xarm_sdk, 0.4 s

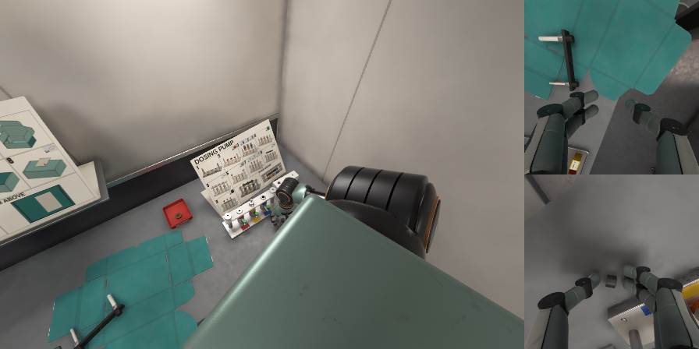R 287 -427 19, 0 0 -100, 68 73 0, 30, tips 0 -24 145, 12 22 146, -12 23 146. L 402 300 159, 0 0 -100, -100 0 0, 37, tips 0 28 146, 12 -26 147, -12 -26 146. Base. Head -50 50. Camera 101 -60 816, 41 -49 -77, -77 -64 0
right.set_servo_cartesian([287.0, -426.6, 19.1, 180.0, 0.2, 137.0])
right.set_gripper_position(201)
right.move_thumb(0.0, -24.2, 145.3)
right.move_index(11.5, 22.4, 146.4)
right.move_middle(-11.5, 23.2, 146.5)
left.set_servo_cartesian([402.0, 299.6, 159.3, -179.8, 0.0, -90.0])
left.set_gripper_position(250)
left.move_thumb(0.0, 27.9, 145.7)
left.move_index(11.5, -26.3, 146.6)
left.move_middle(-11.5, -26.1, 146.5)
base.move(0.0, 0.0, 0.0)
head.move(-50.1, 49.9)

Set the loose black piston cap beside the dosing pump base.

right.set_servo_cartesian([286.6, -425.2, 21.9, 180.0, 0.2, 137.0])
right.set_gripper_position(202)
right.move_thumb(0.0, -23.5, 145.2)
right.move_index(11.5, 22.1, 146.7)
right.move_middle(-11.5, 23.3, 146.4)
left.set_servo_cartesian([402.0, 299.5, 159.4, -179.8, -0.1, -90.0])
left.set_gripper_position(249)
left.move_thumb(0.0, 28.0, 145.7)
left.move_index(11.5, -26.5, 146.5)
left.move_middle(-11.5, -25.6, 146.4)
